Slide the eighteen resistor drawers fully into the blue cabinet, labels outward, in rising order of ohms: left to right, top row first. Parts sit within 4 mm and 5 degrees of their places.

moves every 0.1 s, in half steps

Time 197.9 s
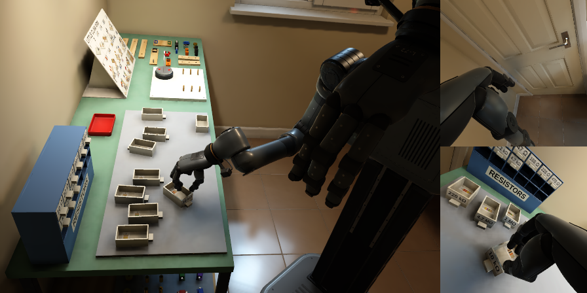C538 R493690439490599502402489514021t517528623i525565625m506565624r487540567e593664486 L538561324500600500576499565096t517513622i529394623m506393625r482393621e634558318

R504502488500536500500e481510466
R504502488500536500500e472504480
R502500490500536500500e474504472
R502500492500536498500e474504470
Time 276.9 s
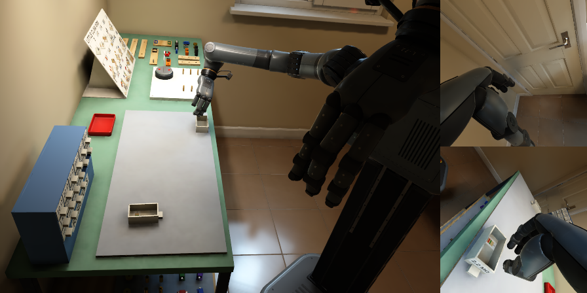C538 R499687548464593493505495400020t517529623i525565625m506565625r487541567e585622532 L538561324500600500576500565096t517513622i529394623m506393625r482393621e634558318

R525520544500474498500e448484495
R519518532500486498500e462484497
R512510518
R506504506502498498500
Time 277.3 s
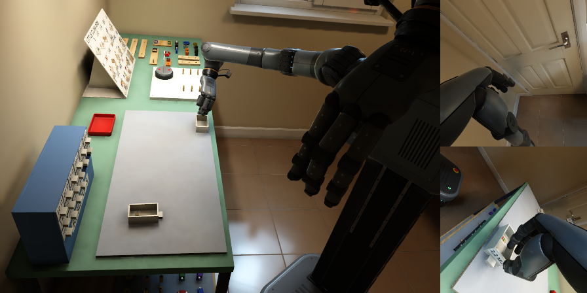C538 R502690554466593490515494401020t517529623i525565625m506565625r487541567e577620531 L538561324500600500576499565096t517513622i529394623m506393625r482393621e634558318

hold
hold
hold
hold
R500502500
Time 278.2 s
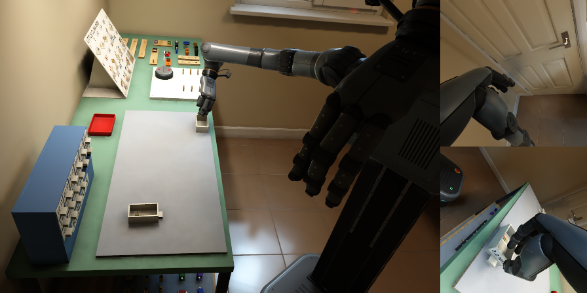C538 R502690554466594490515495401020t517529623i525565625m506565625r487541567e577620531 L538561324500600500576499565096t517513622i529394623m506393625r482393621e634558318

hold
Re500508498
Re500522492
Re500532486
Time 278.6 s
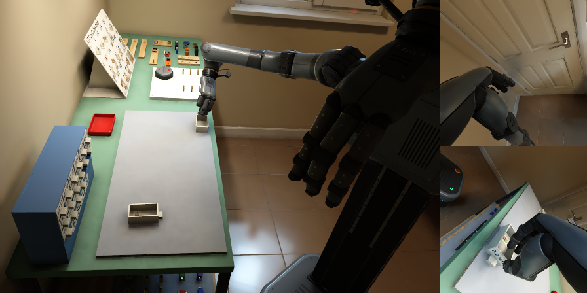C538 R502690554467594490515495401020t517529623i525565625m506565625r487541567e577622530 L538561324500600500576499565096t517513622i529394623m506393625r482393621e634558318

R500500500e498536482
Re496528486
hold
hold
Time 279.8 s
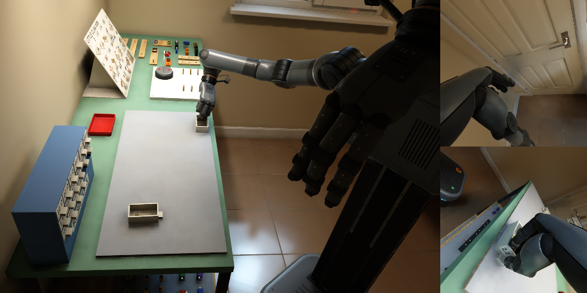C538 R503697554468594490515495401005t517535623i524556625m506556625r487541567e573629526 L538561324500600500576499565096t517513622i529394623m506393625r482393621e634558318

R500496498t500504500m500495500
R494478486t500504500i500498499
R486456472500502500500t501507498i500494498m500497498
R477436456500508500500t502520491i499488495m500491494r500500498
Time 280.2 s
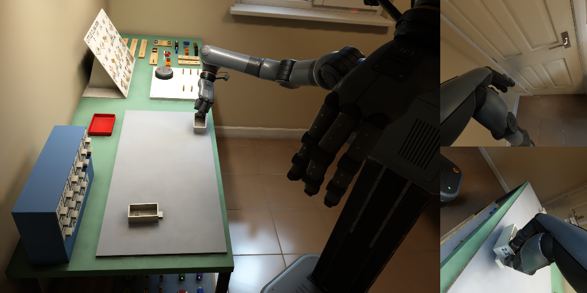C538 R501692551467594490514495401000t517537624i524553625m506553625r487541567e577629527 L538561324500600500576499565096t517513622i529394623m506393625r482393621e634558318

R473432440498516500500t504532484i499482492m500485490r500500497
R465450425498526500500t505534482i498480490m500484490
R459476415496534502500i498480490m500484490r500500497
R454492409496538502500r500500497
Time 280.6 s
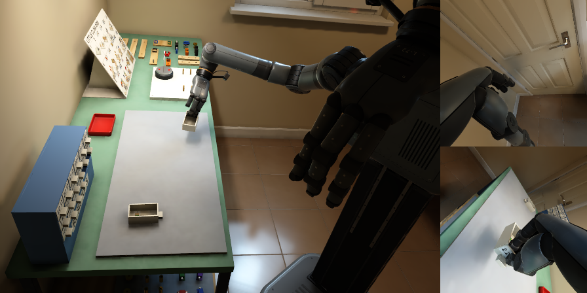C538 R493682535466594496496494400000t516539623i524552625m506552624r487541563e587633527 L538561324500600500576499565096t517513622i529394623m506393625r482393621e634558318

R452496409496538502500
R454496409496538502500r500500497
R454498407496538502500e514524482
R454498407496538502500
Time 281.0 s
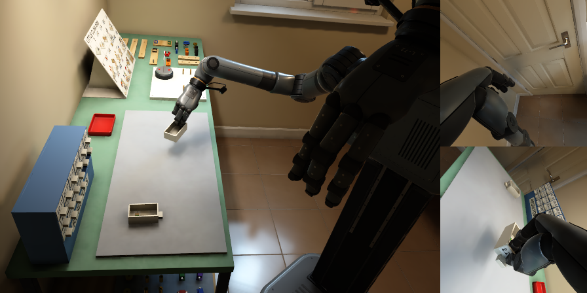C538 R482681513465593504465491407000t516539623i524552625m506552624r487541560e591639523 L538561324500600500576499565096t517513622i529394623m506393625r482393621e634558318

R454498409498538502500r500501497
R452498407498538502500
R452498407498538502500
R452498407498538504500e473546450
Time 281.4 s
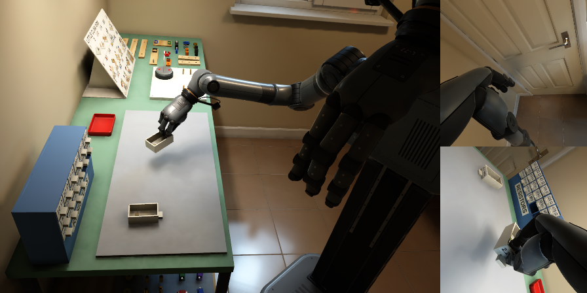C538 R472680494466593512440489421000t516539623i524552625m506552624r487542557e588645517 L538561324500600500576499565096t517513622i529394623m506393625r482393621e634558318

R452498409498538504500r500501499e465552435
R452498407498538504500e457552423
R452498409500538502500e453548415
R452498407500540502500
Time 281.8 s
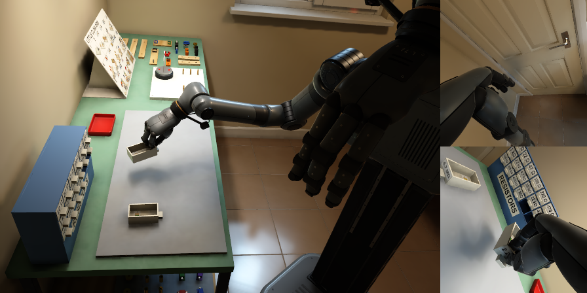C538 R462680474469593520421486441000t516539623i524552625m506552624r486543556e580656502 L538561324500600500576500565096t517513622i529394623m506393625r482393621e634558318

R452498407500538504500
R452498407500538504500
R452498409502538502500
R450498411502538502500
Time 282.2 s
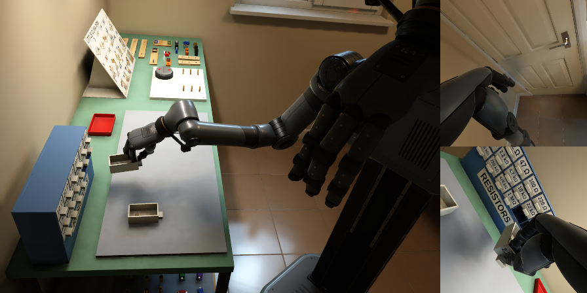C538 R452679454474593527408484465000t516539623i524552625m506552624r486543556e568661480 L538561324500600500576500565096t517513622i529394623m506393625r482393621e634558318

R449498419502534502500
R451498445502524502500
R460500473502512502500
R476500492
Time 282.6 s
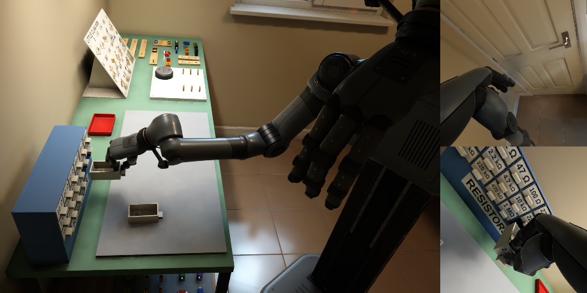C538 R443679444477592531404483479000t516539623i524552625m506552624r486543556e558658466 L538561324500600500576499565096t517513622i529394623m506393625r482393621e634558318

hold
hold
hold
hold
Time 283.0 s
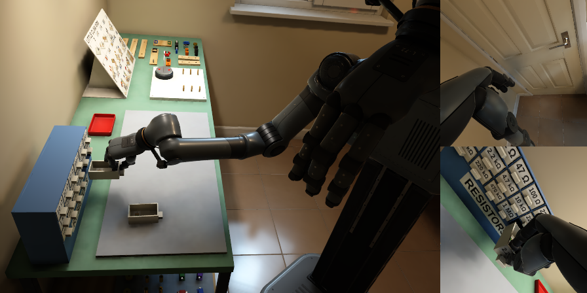C538 R442678444477592531404483479000t516539623i524552625m506552624r486543556e557658465 L538561324500600500576499565096t517513622i529394623m506393625r482393621e634558318

hold
R494498500498502502500
R488496498496504504500
R486498498
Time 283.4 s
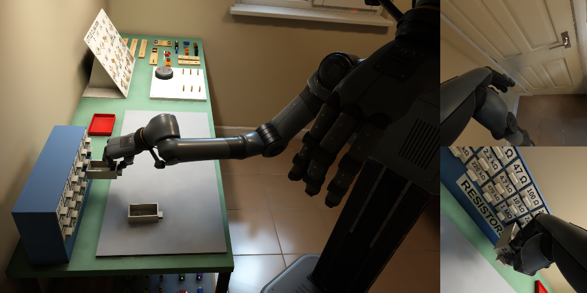C538 R440678444476592530404481481000t516539623i524552625m506552624r486543556e556658465 L538561324500600500576499565096t517513622i529394623m506393625r482393621e634558318

R484500498
R484498500
R482498500
R478498498
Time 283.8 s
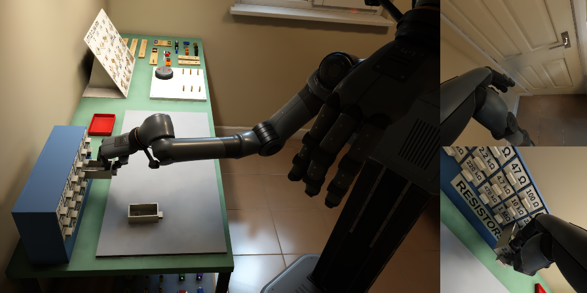C538 R436678443476592530404481481000t516539623i524552625m506552624r486543556e553656464 L538561324500600500576499565096t517513622i529394623m506393625r482393621e634558318

R474500498500500502500t507533483i498479490m500484491
R474500496498500510500
R476500496498500516500
R486500498498500514500
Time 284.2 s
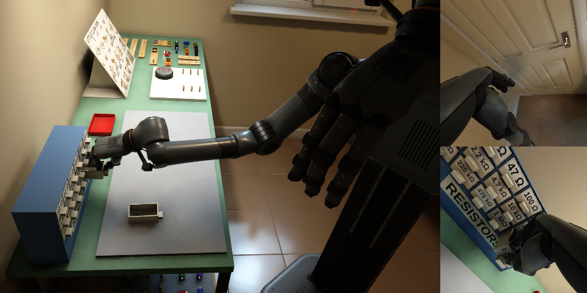C538 R431678443471591529405475482000t517539623i524552625m506552624r486543556e551654463 L538561324500600500576499565096t517513622i529394623m506393625r482393621e634558318

hold
hold
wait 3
R500498500
R500496502
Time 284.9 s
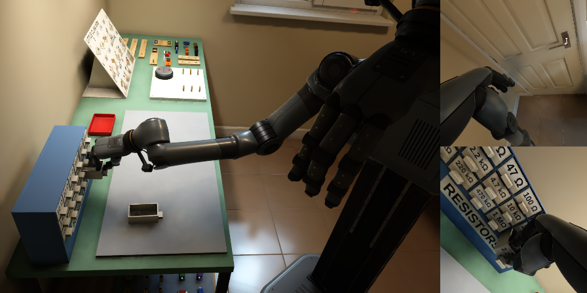C538 R430678443468590529406473482000t517539623i524552625m506552624r486543556e551655463 L538561324500600500576499565096t517513622i529394623m506393625r482393621e634558318

hold
hold
hold
R502498500494506514500t503518493i499489496m500492496
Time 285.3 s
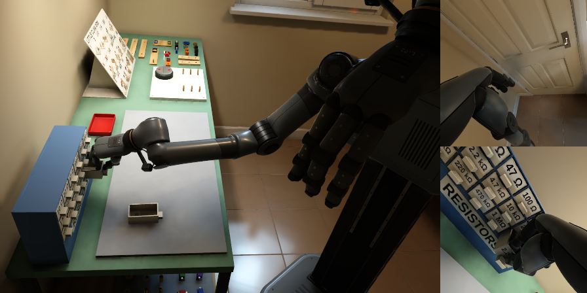C538 R430678443468590529406473482000t517539623i524552625m506552624r486543556e551654463 L538561324500600500576499565096t517513622i529394623m506393625r482393621e634558318

R504494500488514526500t500501500i500499500m500499500
R506488500485516530500t500499500i500501500m500501500
R506480500485516532500t500499500i500503500m500501499
R510478500485516532500t501499499i500505500m500501498
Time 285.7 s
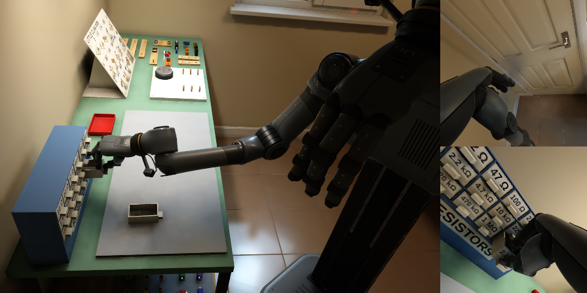C538 R431676442453585524412452495003t516535624i524554625m506556626r486543556e558658462 L538561324500600500576499565096t517513622i529394623m506393625r482393621e634558318

R518478500485518532500t501499499i500503499m500501498
R530492501485518532500t501493500i501510500m500508500r500499504
R542508501487516530500t500494501i501507500r500499505e544518523
R548532501488514526500t500496501r500500506e541516543
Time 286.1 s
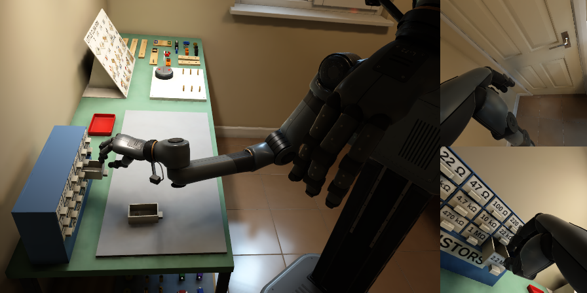C538 R435673442439576521424436510011t517533623i525560625m506559624r487542558e567662463 L538561324500600500576499565096t517513622i529394623m506393625r482393621e634558318

R546552503490510522500r500499506
R530562503494506512500i500500499r500499505
R504556502r500499504
R474536498
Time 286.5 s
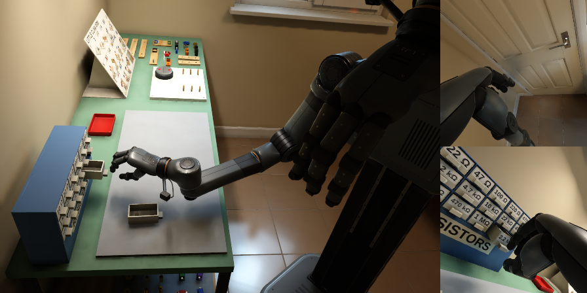C538 R442685442431569521434428518016t517530624i525563624m506563625r487541566e571664469 L538561324500600500576500565096t517513622i529394623m506393625r482393621e634558318

R450512495500500500500
R438500495
R442498497
R458498497
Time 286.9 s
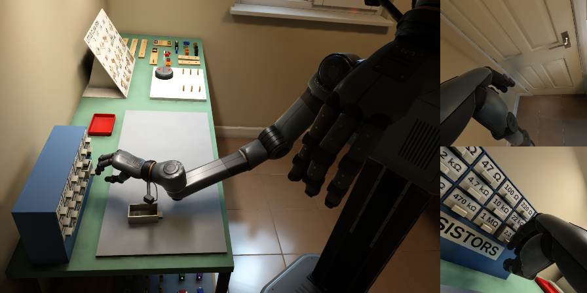C538 R430686442431569521434428518016t517530624i525563624m506563625r487541566e559659465 L538561324500600500576499565096t517513622i529394623m506393625r482393621e634558318

R474498496
R490498500
Ri500502501
hold
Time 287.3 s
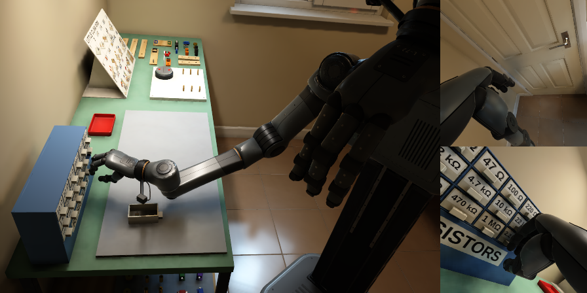C538 R427686441431569521433428518015t517530624i525561624m506563625r487541566e556658464 L539561324500600500576500565096t517513622i529394623m506393625r482393621e634558318

Ri500503501
R502500500t500498500i501506501m500502500
R522500500500498498500i501507501
R544500501498496494500i501507501
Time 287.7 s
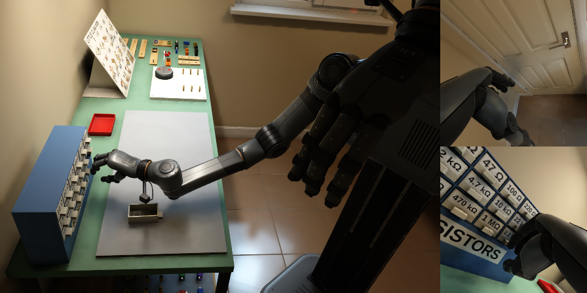C538 R429686441431569521433428518019t517529624i525565625m506564625r487541566e558659465 L538561324500600500576499565096t517513622i529394623m506393625r482393621e634558318

R558500499496490484500i500502500
R562496493496482476500i500498500
R562496485496480472500e552516517
R558498475496480472500e534508529
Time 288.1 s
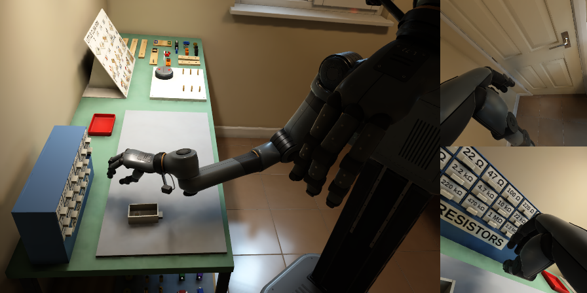C538 R444685439443581510419442511020t517528624i525565625m506565625r487541566e571664468 L539561324500600500576499565096t517513622i529394623m506393625r482393621e634558318

R553502469495480470500e522504526
R553502467497480470500e516504520
R553500465499480470500e508500520
R553500465501478470500
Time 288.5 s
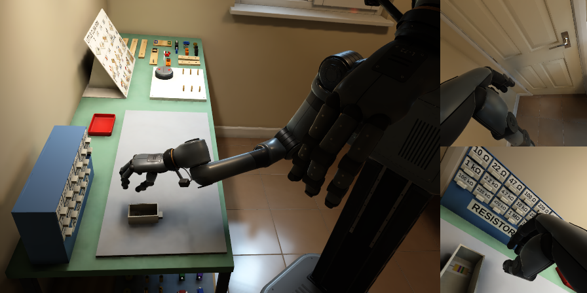C538 R456686432460592501408460499020t517528624i525565625m506565625r487541566e575665473 L538561324500600500576499565096t517513622i529394623m506393625r482393621e634558318

R553500465501478470500
R553504465501480470500
R551510465503480470500
R547514467504480472500
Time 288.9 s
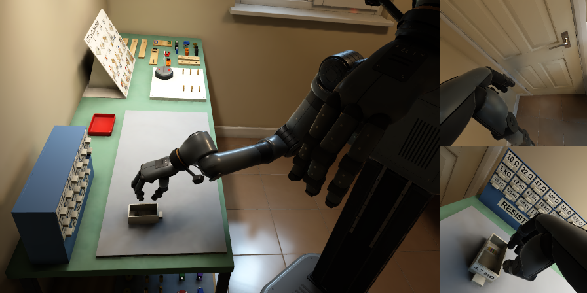C538 R468688424481598499403481484020t517528624i525565625m506565625r487541566e575664475 L538561324500600500576499565096t517513622i529394623m506393625r482393621e634558318

R542516471504486478500
R532516479502492486500
R518510490
hold
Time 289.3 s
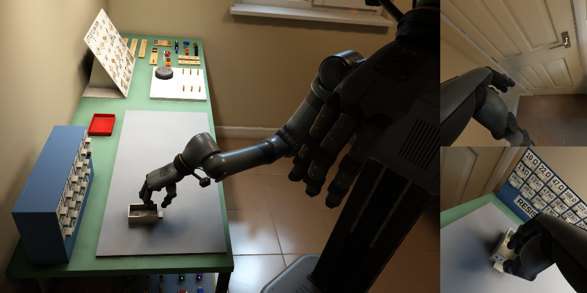C538 R474691420490599499403490478020t517528624i525565625m506565625r487541566e575664475 L538561324500600500576499565096t517513622i529394623m506393625r482393621e634558318

hold
R500500500
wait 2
Re490496516
Re477486538
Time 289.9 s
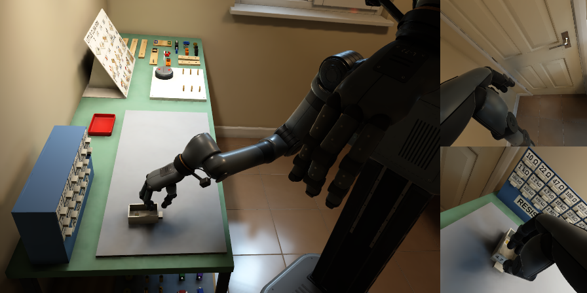C538 R474691420490599499403490478020t517528624i525565625m506565625r487541566e574664476 L538561324500600500576499565096t517513622i529394623m506393625r482393621e634558318

Re469478551
R500498500e467474551
Re465472549
Re467472543
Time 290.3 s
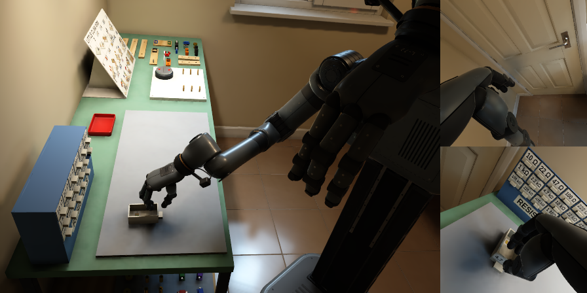C538 R474690420490599499403490479020t517528624i525565625m506565625r487541566e567659487 L538561324500600500576499565096t517513622i529394623m506393625r482393621e634558318

hold
hold
R500500500500500500500
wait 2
R500516500t500503500i500497500m500497500
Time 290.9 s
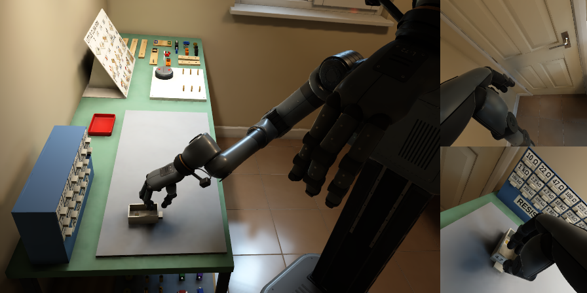C538 R474690420490599499403490478020t517528624i525565625m506565625r487541566e565657490 L538561324500600500576499565096t517513622i529394623m506393625r482393621e634558318

R500530500500498500500t500505500i499494500m500495500
R500532500t500505500m500495500
R500524500t500505500i499494500m500495500
R502514502t500505500i499494500m500495500
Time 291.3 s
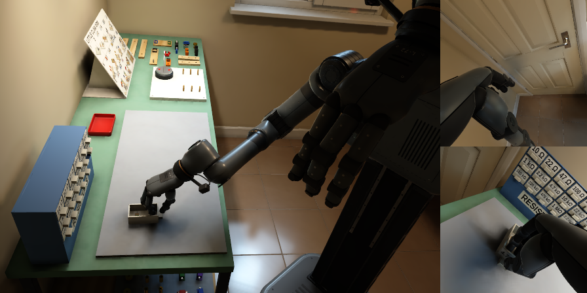C538 R474696420490599499403490478011t517533624i525560625m506560625r487541566e566658489 L538561324500600500576499565096t517513622i529394623m506393625r482393621e634558318

Rt500505500i499494500m500495500
Rt500505500i499494500m500495500
R498496500t500505500m500495500
R490478510t501506498i500495498m500497499
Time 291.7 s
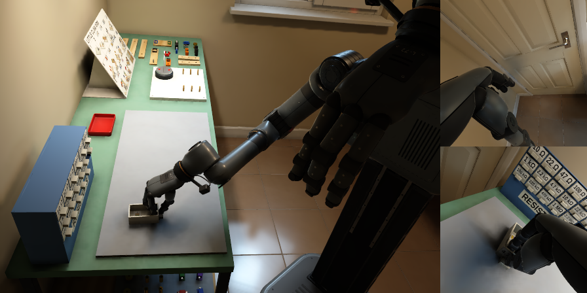C538 R474697420490599499403490478000t517537624i524554626m506554625r487541566e567658489 L538561324500600500576499565096t517513622i529394623m506393625r482393621e634558318

R480456524t502520492i499488495m500492495r500500498e484484520
R471436540498502502500t505532483i499483491m500486491r500500497e478476528
R463428555t505535481i498481491m500484490e480474528
R451444569498504504500t506535481i498479490m500483490r500500497e484478528
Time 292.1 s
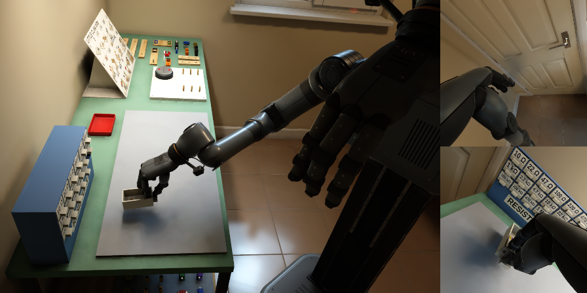C538 R468685428489599498403489479000t517540623i524553625m506553624r487541564e563653494 L538561324500600500576499565096t517513622i529394623m506393625r482393621e634558318

R441470581498506506500t506533482r500500497e488480528
R437486587498508508500e492480526
R433486589498508508500r500500497
R435488583500506508500
